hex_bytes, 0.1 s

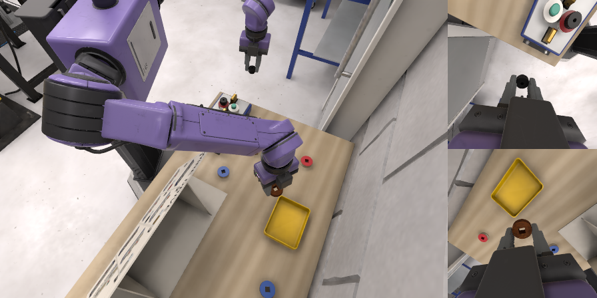R 126 602 247, 12 99 -5, -90 9 -43, 39. L 93 582 702, 0 100 0, -97 0 23, 26. Base. Camera 1549, -2 85 52, 100 2 0

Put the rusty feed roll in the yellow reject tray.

8C97DE88B811817872FEF800800800800800800FFF800800800
